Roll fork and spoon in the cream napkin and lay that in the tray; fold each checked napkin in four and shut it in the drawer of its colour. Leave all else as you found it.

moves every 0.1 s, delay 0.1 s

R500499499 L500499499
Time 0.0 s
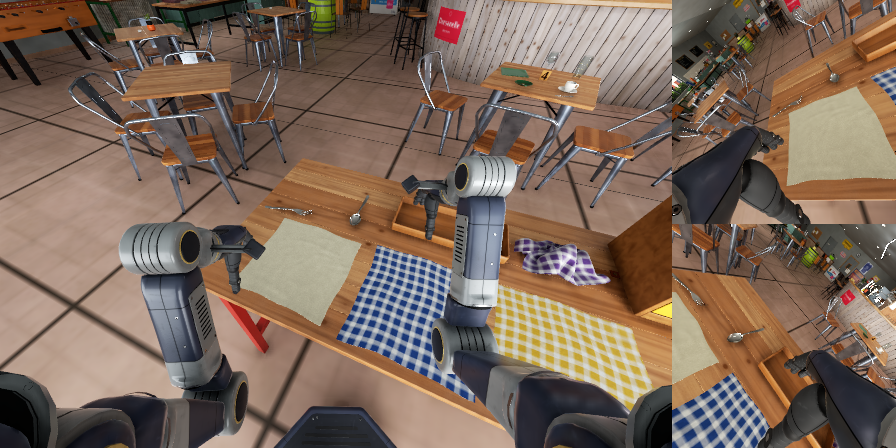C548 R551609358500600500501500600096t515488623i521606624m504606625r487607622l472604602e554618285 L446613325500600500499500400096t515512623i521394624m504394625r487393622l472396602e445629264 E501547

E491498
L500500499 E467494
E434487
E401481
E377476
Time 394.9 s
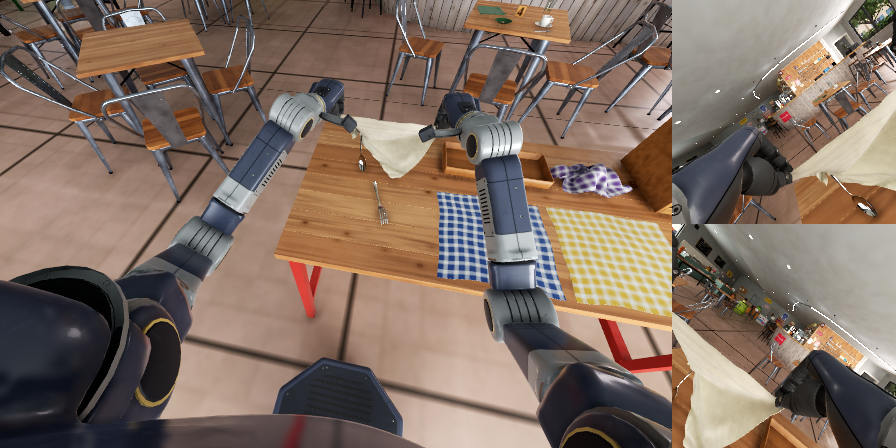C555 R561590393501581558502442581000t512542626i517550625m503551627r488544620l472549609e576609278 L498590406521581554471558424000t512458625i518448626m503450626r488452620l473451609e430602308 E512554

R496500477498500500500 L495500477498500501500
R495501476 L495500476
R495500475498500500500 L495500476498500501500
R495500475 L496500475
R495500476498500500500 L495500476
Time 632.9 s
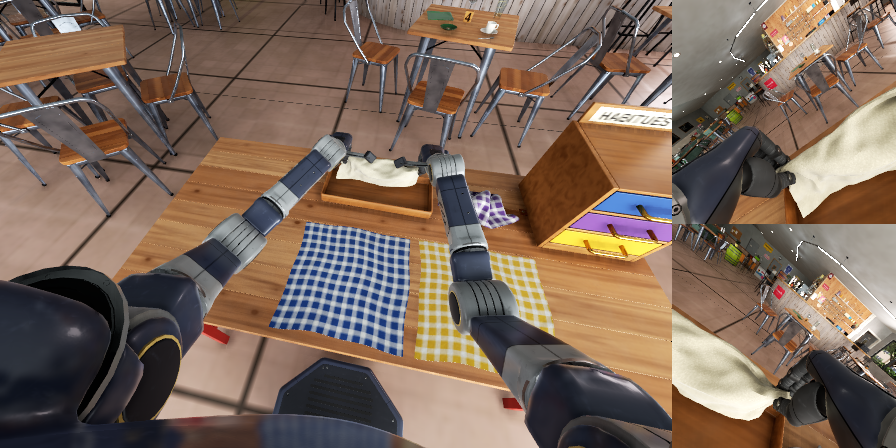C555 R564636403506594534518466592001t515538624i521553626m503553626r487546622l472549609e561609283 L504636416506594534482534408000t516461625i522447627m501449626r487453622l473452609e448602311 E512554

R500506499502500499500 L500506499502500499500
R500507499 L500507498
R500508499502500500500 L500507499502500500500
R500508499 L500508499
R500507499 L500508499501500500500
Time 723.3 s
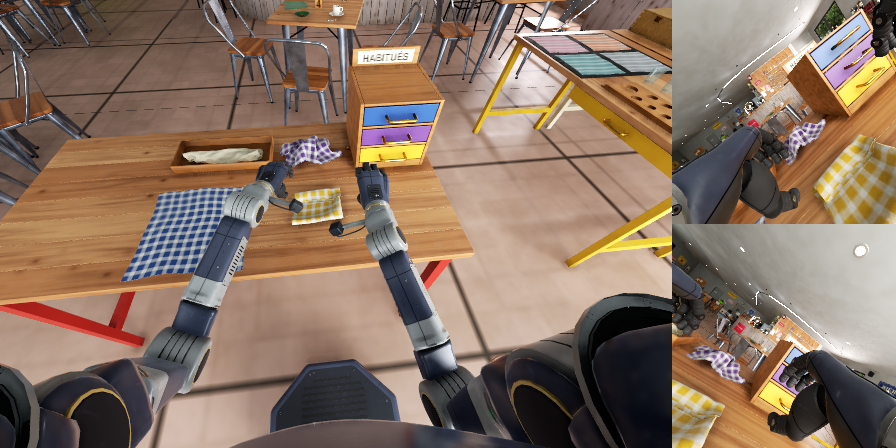C555 R513624373493571570493429570044t515517624i521577625m504577626r487578622l472579610e549630249 L459633383508587549486550415044t514483624i521424625m504423625r487423622l472421610e426623264 E494554

hold
hold
B503496500
B509486500
B517473501
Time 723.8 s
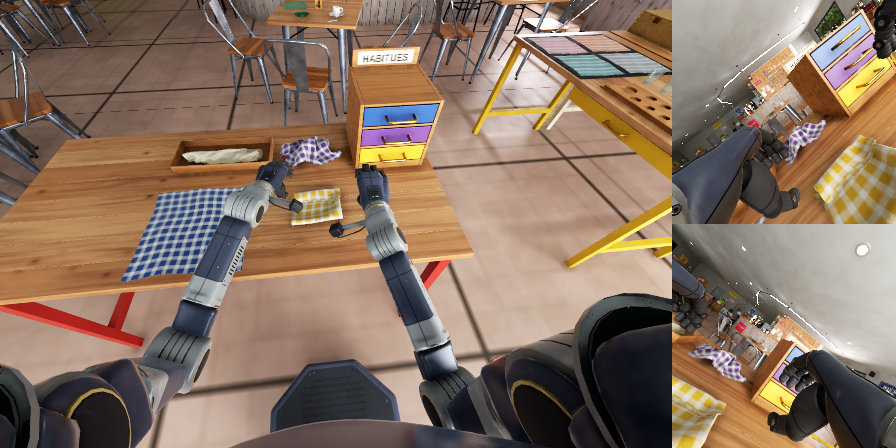C555 R514624373493570571492429570044t515517624i521577625m504577626r487578622l472579610e550630250 L460633383509586550486550415044t514483624i521424625m504423625r487423622l472421610e428623265 E494554

B525463501
B530455501
B532452501
B531452501
B528457501
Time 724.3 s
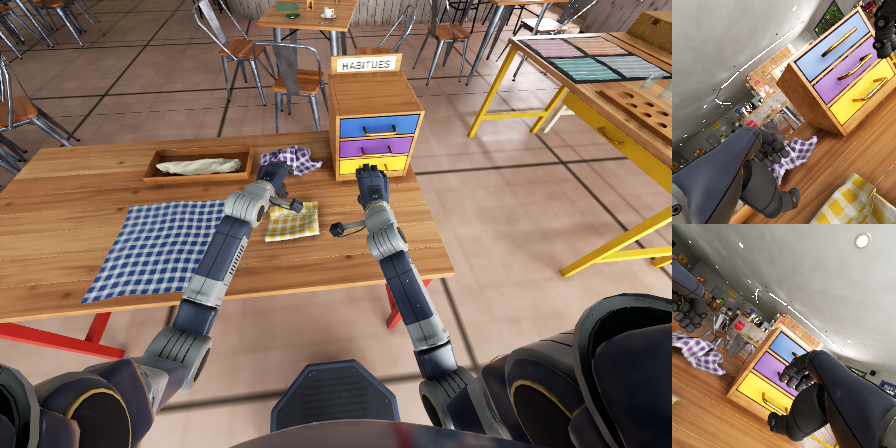C555 R513625373493571570493429570044t515517624i521577625m504577626r487578622l472579610e548630249 L459633383508587549486550414044t514483624i521424625m504423625r487423622l472421610e426623263 E494554

B523465501
B516476501
B508488500
hold
hold
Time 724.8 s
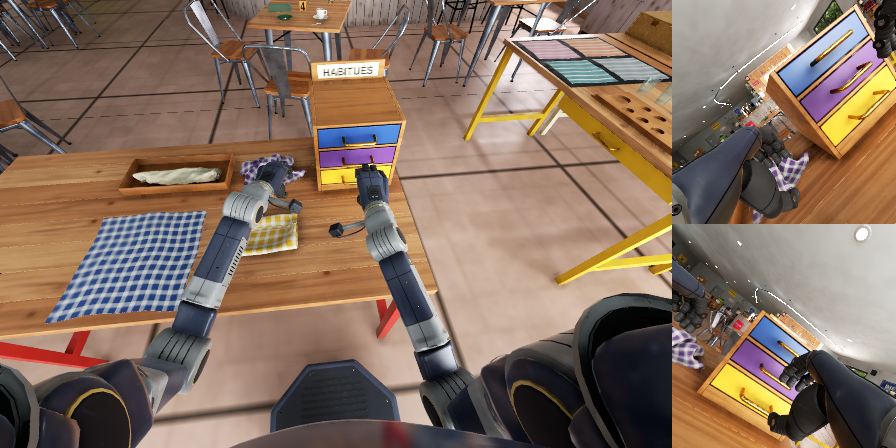C555 R513625372492571570493429570044t515517624i521577625m504577626r487578622l472579610e548630248 L459633382508587549486550414044t514483624i521424625m504423625r487423622l472421610e425623263 E494554

hold
hold
hold
hold
hold
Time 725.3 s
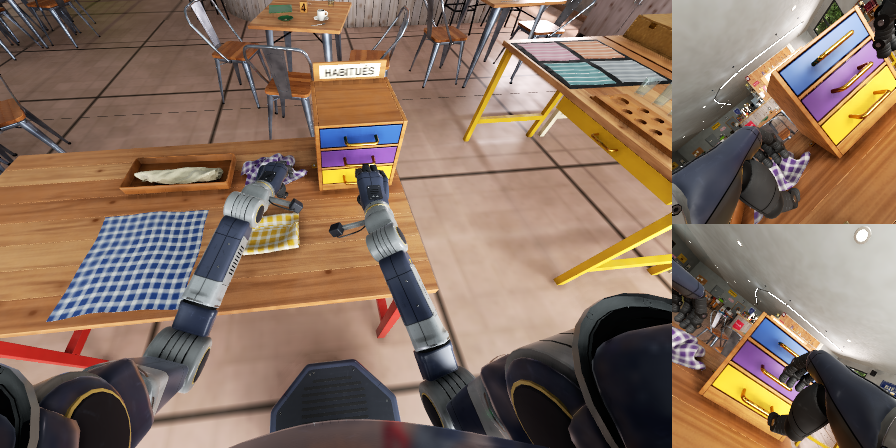C555 R513625373493571570493429570044t515517624i521577625m504577626r487578622l472579610e548630249 L459633383508587549486550414044t514483624i521424625m504423625r487423622l472421610e426623264 E494554

hold
hold
R500503502502500500500i500499500r500499500 L497500494499500500500
R500507506504500500500t501501500m500499500r500498500l500499500 L494500488498500500500
R499510508505500501500 L491500484497500501500
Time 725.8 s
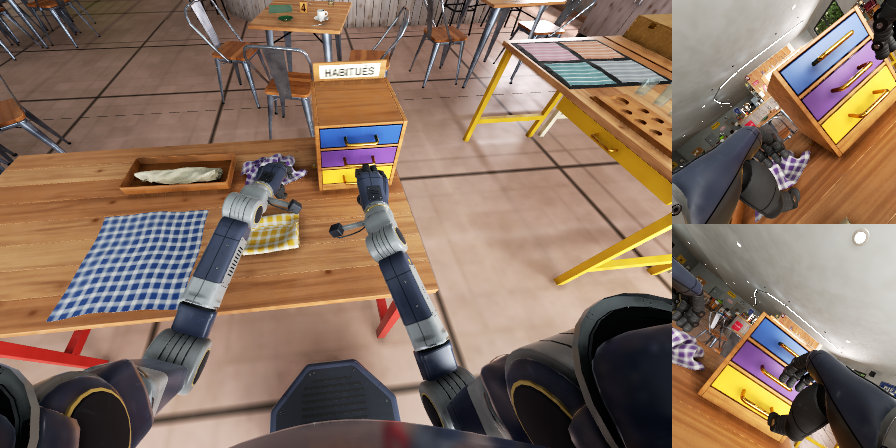C555 R513626374493569572493427568044t515517624i521576625m504577626r487577622l472579610e548630249 L458633380508587548486549414044t514483624i521424625m504423625r487423622l472421610e426623262 E494554

R498510508505500501500r500498500l500498500 L489499482496500501500
R499511509506500501500t500506499i500497499m500498499 L488499480496500501500
R499512509507500500500t500501500i500499500m500499500l500498500 L488500479496500501500
R498513509506500500500t500504500i500498500m500498500 L487500479496500501500
R499512509505500501500t500499500 L487500480495500501500
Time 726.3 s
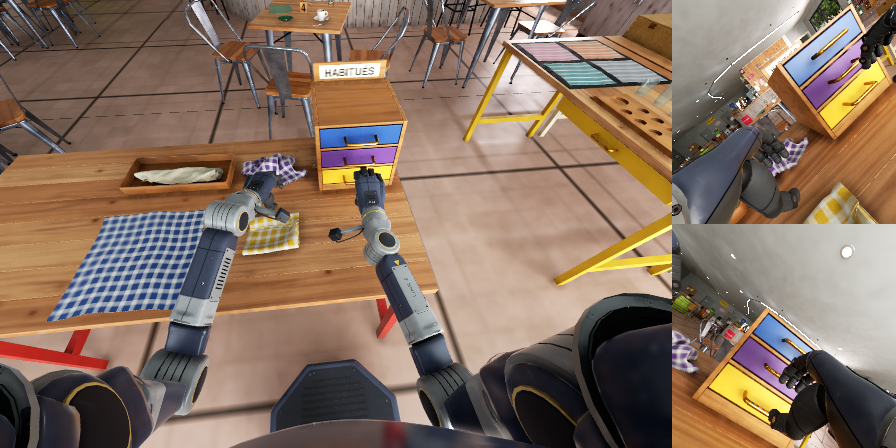C555 R512633380492560579493420560039t515521624i521574625m504575625r487575622l472576610e547630251 L451633370507591542485542411044t514483624i521424625m504423625r487423622l472421610e427626254 E494554

R500512510505500501500t500503500r500499500 L487501479495500500500
R499512511505499501500t500499500 L485500477495500501500
R498511512505499501500t500502500i500499500m500499500r500498500l500499500 L484500475495500501500
R499510512t500499500 L484500475494500501500
R499509511502500500500 L484500475494500501500
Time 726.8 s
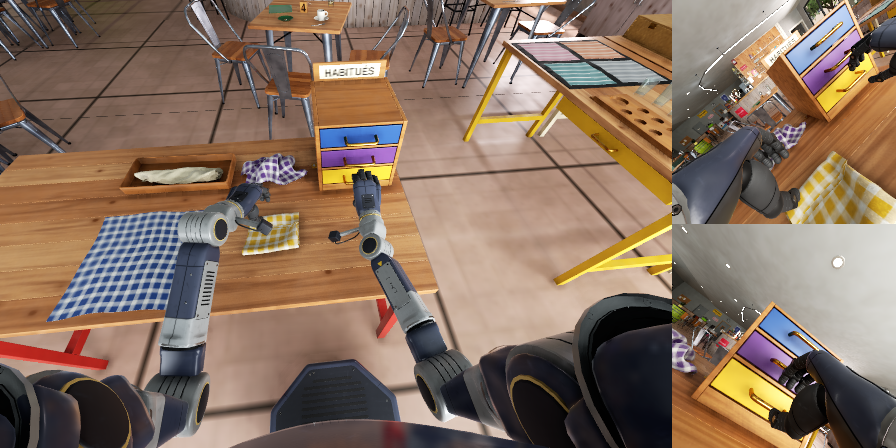C555 R512639387491554584494416554035t515522624i521573625m504573625r487573622l472576610e547629258 L443634357506594533485533407044t514483624i521424625m504423625r487423622l472421610e430628247 E494554

R499509512 L485500476495500501500
R499508513 L486500477495500501500
R499508513 L486500478495500501500
R499508513 L488501480495500501500
R499508513 L489500482496500501500
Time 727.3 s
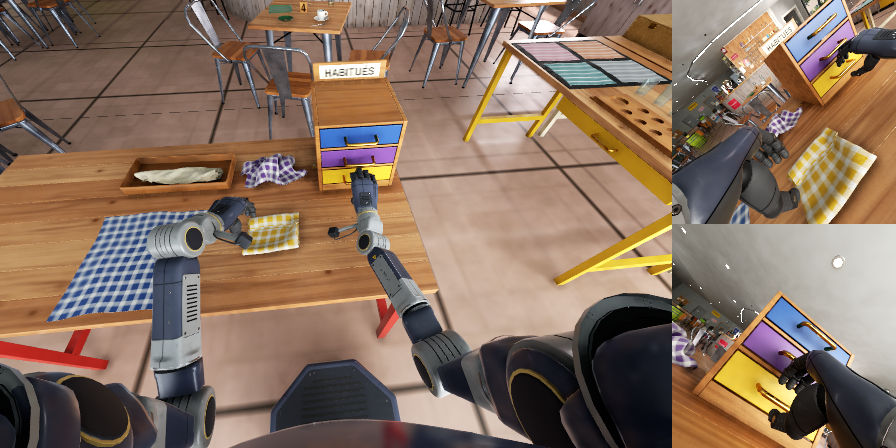C555 R511644394491553584494415553036t515521624i521572625m504573625r487573622l472575610e547628266 L435635345504597524485525404044t514483624i521424625m504423625r487423622l472421610e434629241 E494554

R499506511 L491500485497499500500
R499504508 L492500488497499500500
R500503505 L495500491
R500501502
hold
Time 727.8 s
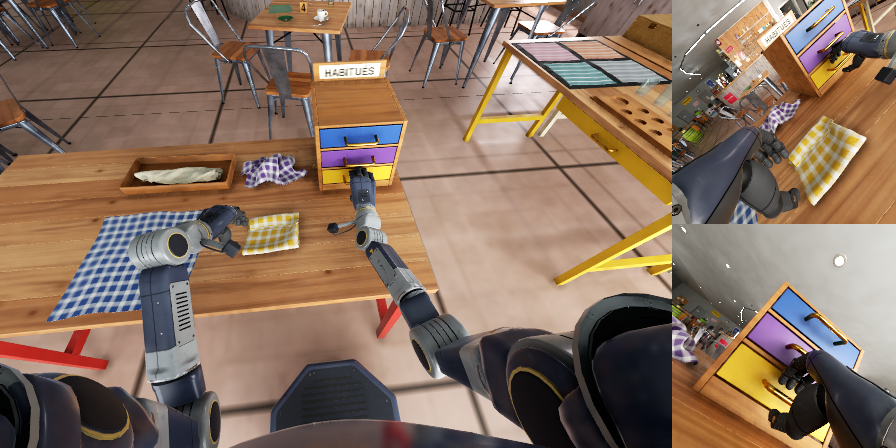C555 R510647399491553584494415553036t515521624i521572625m504573625r487573622l472575610e547626272 L432635339504598521485521403044t514483624i521424625m504423625r487423622l472421610e436630239 E494554

L501499499
hold
Rt500504500i500496500m500495500r500494500l500496500
hold
Rt500504500i500496500m500495500l500496500
Rt499500500i501500500m500499500l500496500
Rt500507499i500497500m500498500
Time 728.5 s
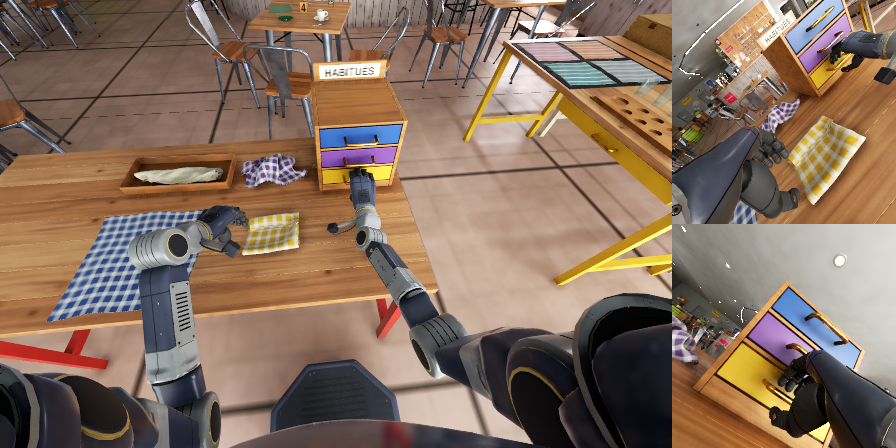C555 R510647399491553584494415553028t515525624i521568625m504567625r487567622l472571610e547626272 L432635339504598521485521403044t514483624i521424625m504423625r487423622l472421610e436630239 E494554

Rt500501500i500498500m500499500
Rt501506499i500497499m500498499
Rt500499501i500499500m499500500
Rt500506499i500497500m500498500r500494500l501495500
R500498499t500500501i500500501r500497500l501497500
Rt500504500i500496500m500495500r500495500l500495500
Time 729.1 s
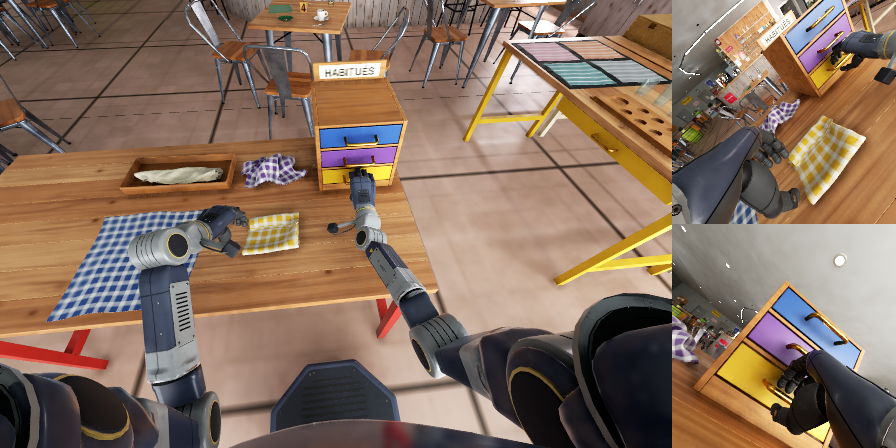C555 R510647399491553584494415553019t515531624i521565625m504565625r487564622l472566610e547626272 L432635339504598521485521403044t514483624i521424625m504423625r487423622l472421610e436630239 E494554

Rt499500500i500499500m500499500
R501499499t501514496i500492498m500496499
Rt500501500i500498500m500498500
Rt501506498i500497499m500498499
Rt501513495i499494498m500497499r500497500l500497500
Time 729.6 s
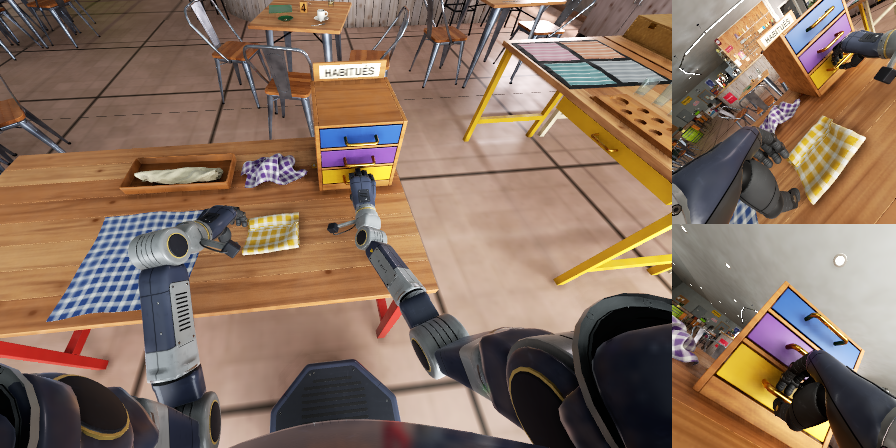C555 R510647398491553584494415553010t515536623i521560625m504561625r487561622l472563610e547626271 L432635339504598521485521403044t514483624i521424625m504423625r487423622l472421610e436630239 E494554

Rt502518493i499492497m500496498
Rt503523490i499490496m500495498
Rt503525488i500489495m500495498
hold
Rt503525488i500487495m501494498r500496499l500498500
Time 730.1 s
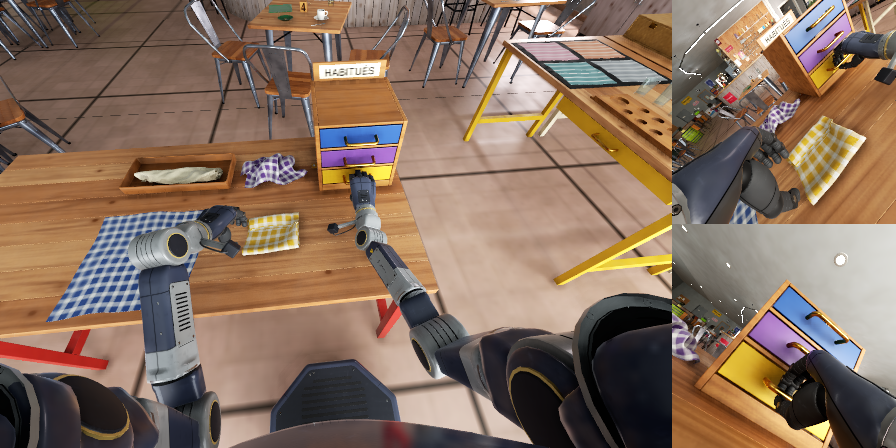C555 R510647398491554584494416553000t516541622i521555623m504557623r487558622l472559610e547626271 L432635339504598520485521403044t514483624i521424625m504423625r487423622l472421610e436629238 E494554

hold
Rt503526487r501494498l501498500
Rt503527487i499487495m500494498r501494498l501498500
hold
Ri499488495m500495498
R500496498t504528486
hold
R501496493
R501496488
R502496484
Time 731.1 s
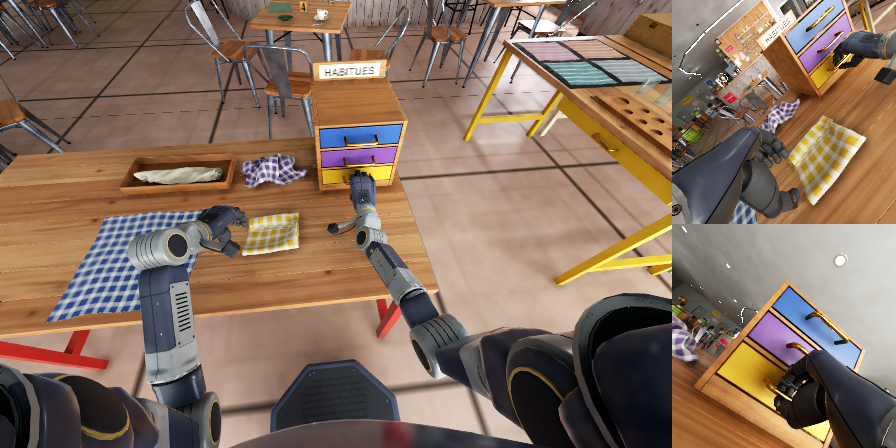C555 R510647397491553584494415553000t516540622i520554623m504555623r488556622l473556610e547627269 L432635339504598520485521403044t514483624i521424625m504423625r487423622l472421610e436629238 E494554

R502496481
R502496479
R502496478
R502496477
R502495475
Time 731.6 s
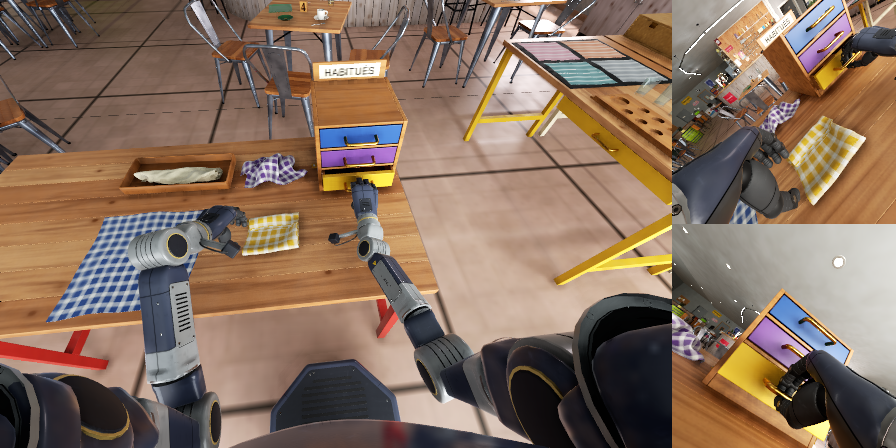C555 R511647388491553584494415553000t516540622i520554623m504555623r488556622l473556610e549629259 L432635339504598520485521403044t514483624i521424625m504423625r487423622l472421610e436629238 E494554

R502495474
R502496475
R502496475
R503496475
R503496476
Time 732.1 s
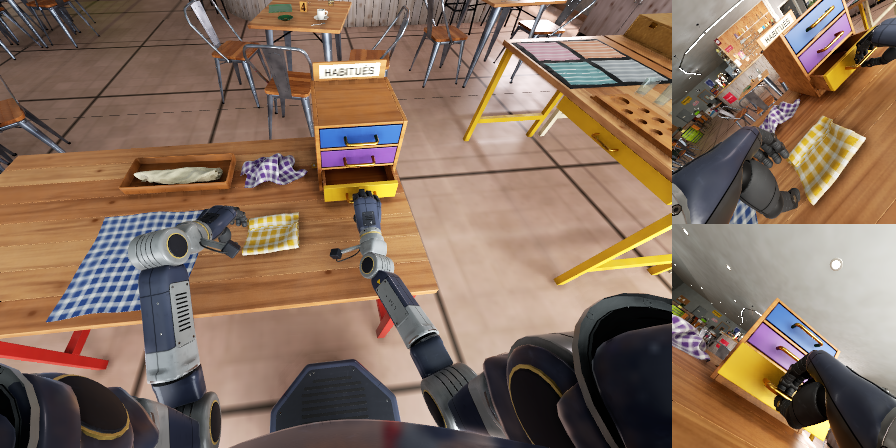C555 R513647375491553584494415553000t516540623i520554623m504555623r488556622l473556610e550630246 L432635339504598520485521403044t514483624i521424625m504423625r487423622l472421610e436629238 E494554

R502496478
R502496480
R502496482
R501496485
R501496488
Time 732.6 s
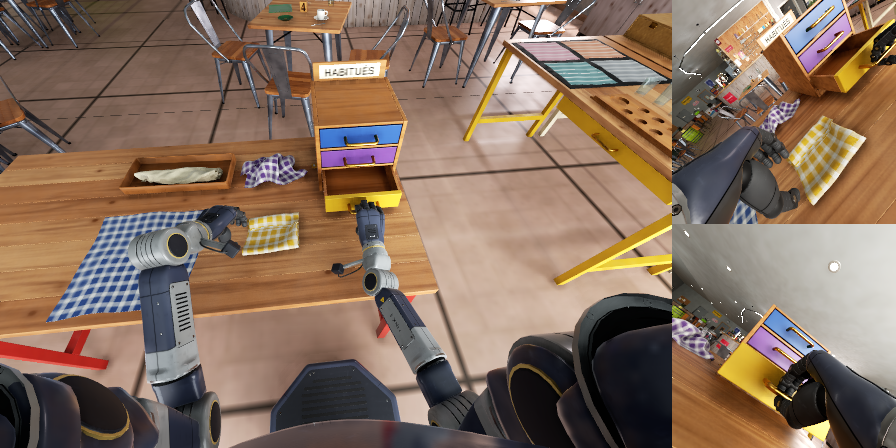C555 R514647366491553584494415553000t516540622i520554623m504555623r488556622l473556610e551629237 L432635339504598520485521403044t514483624i521424625m504423625r487423622l472421610e436629238 E494554

hold
R500496496t504529485i500489495
hold
hold
R500496493
R501497490
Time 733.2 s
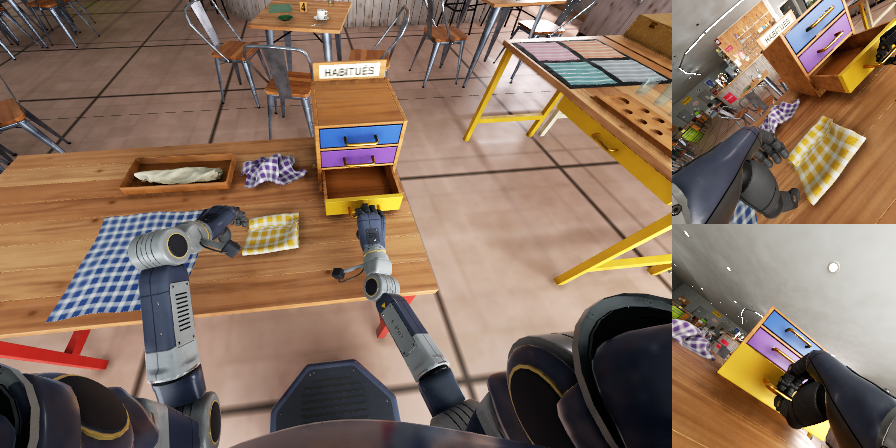C555 R514647364491553584494415553000t516540623i521553623m504555623r488556622l473556610e551629235 L432635339503598520485521403044t514483624i521424625m504423625r487423622l472421610e436629238 E494554

R501497487
R501497486
R501498487
R501498490
R500498493
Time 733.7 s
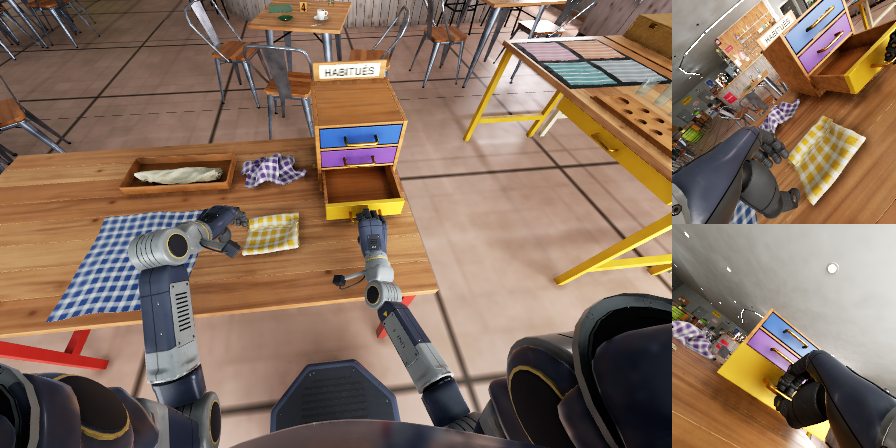C555 R515647359491553584494415553000t516540622i521553623m504555623r488556622l473556610e552628231 L432635339504598520485521403044t514483624i521424625m504423625r487423622l472421610e436629239 E494554

hold
hold
hold
R500498495
R501498491
R501498489
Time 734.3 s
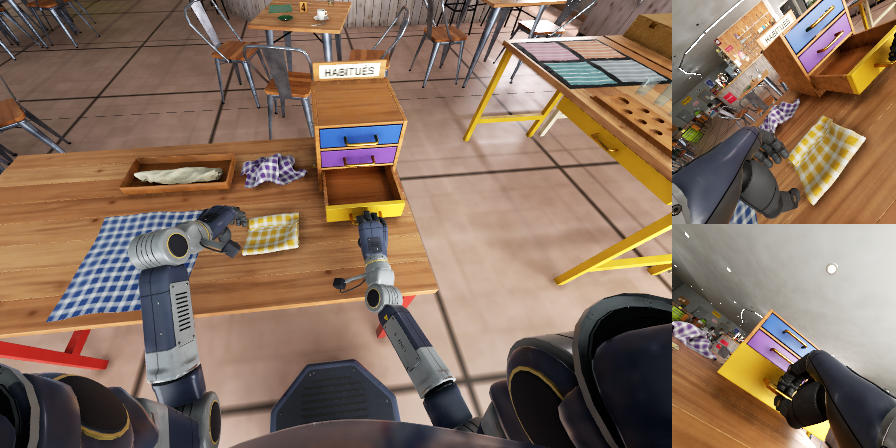C555 R515647357491553584494415553000t516540622i521553623m504555623r488556622l473556610e552627229 L432635339503598520485521403044t514483624i521424625m504423625r487423622l472421610e436630239 E494554

R501498488
R501497489e506498494
R501497491
R500497494
hold
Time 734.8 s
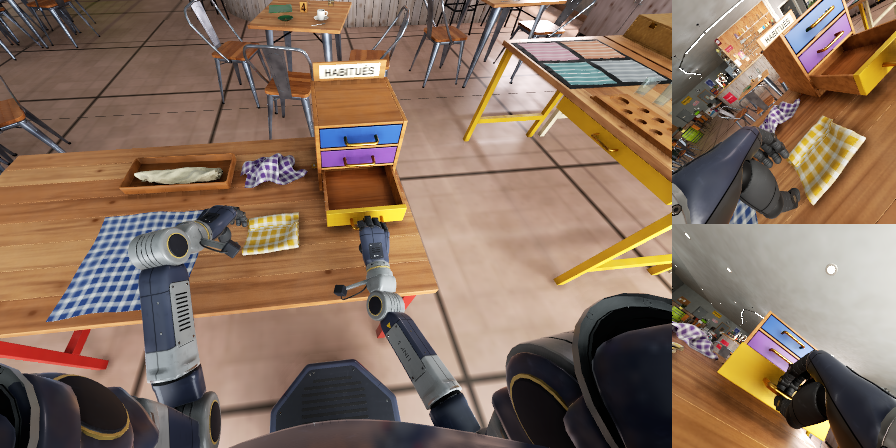C555 R515647353491553584494415553000t516540622i521553623m504555623r488556622l473556610e554627227 L432635339504598520485521403044t514483624i521424625m504423625r487423622l472421610e436630239 E494554

hold
R500497495
R500497493
R501497491t505528485e506498496
R501498490
R501498491
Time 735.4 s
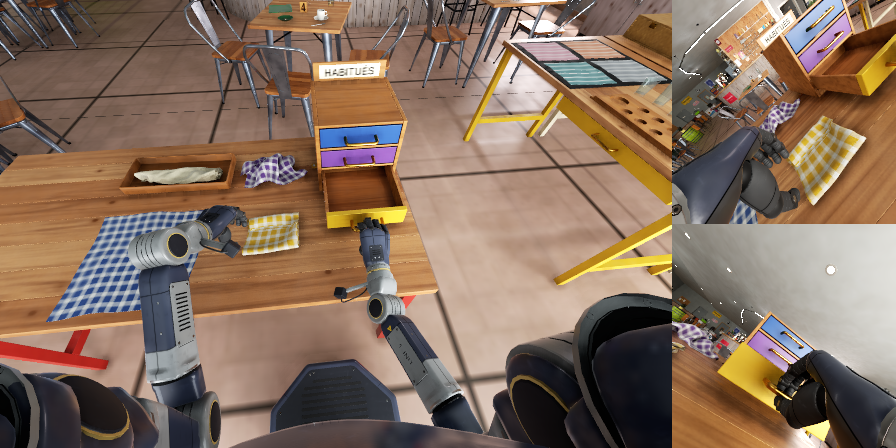C555 R516647351491553584494415553000t516540622i521553623m504555623r488556622l473556610e556626225 L432635339503598520485521403044t514483624i521424625m504423625r487423622l472421610e436630239 E494554

R500498493
Rl500498499
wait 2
Rt502515494i499494498m500498499r500498499l501500500
Rt500499500i500499500m500499500r500500501l500501501
Rt500499500i500502500m500502500r500502500l500502500
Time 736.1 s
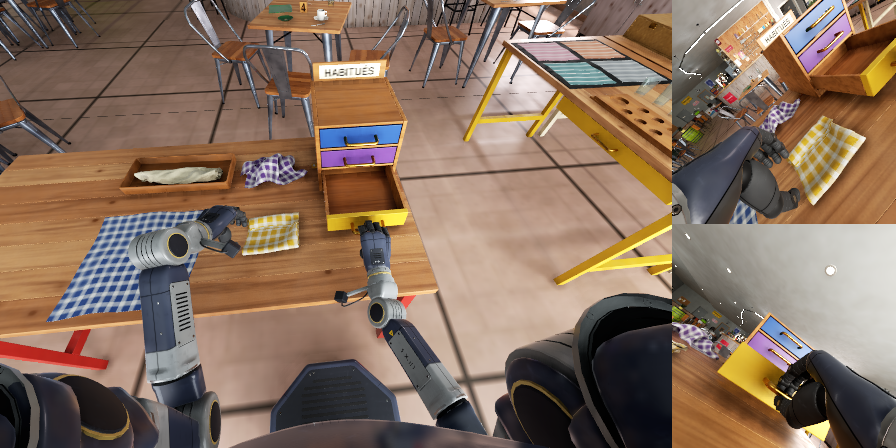C555 R516647349491553584494415553000t516540623i521554624m504555623r487556622l473556609e556626224 L432635339504598520485521403044t514483624i521424625m504423625r487423622l472421610e436630239 E494554

Rt500499500l500502500
Rl500502500
hold
Rt501498499i500504500m500504500r500505500l500506500 Lt501499500
R501500498t500493500i500509501m500508501r500509500l500507500 Lt501500500
Rt500491501i500510502l500507500
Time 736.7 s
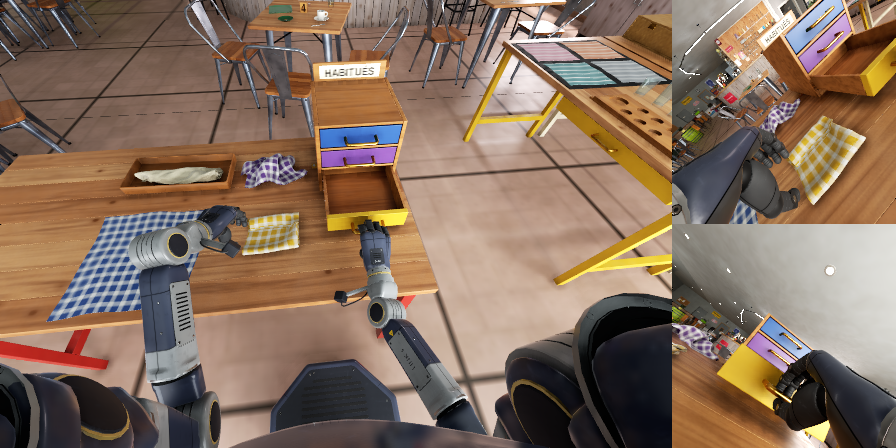C555 R516647349491553584494415553008t516535623i521558623m504559623r487560622l473561609e556625224 L432635340504598521485521403044t515482624i521424625m504423625r487423622l472421610e436630239 E494554

Ri500506501m500506501l499507500
Rt500494501i500505501m500505501r500504500l499507500 Lr501501500l500501500
Rt500493501i500507501m500507501r500506500l500509500 Li500501500m500501500
Ri500506500l500506500 Lr500501500
Rm500504500 L500499499
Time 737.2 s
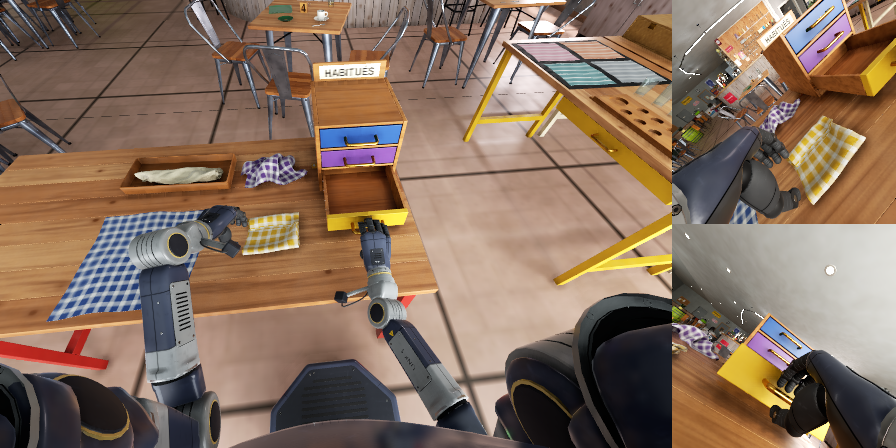C555 R516647349491553584494415553031t515524625i521570626m504570625r487571622l473573609e556625224 L432635340504598521485521403043t515482624i521424625m504424625r488424622l472422610e436630239 E494554

hold
hold
R500499499
R500498495 Lt500495500i500502500m500501500
R501496491 Lt500500501i500499500m500499500
R502493486 Lt500496500i500502500m500501500
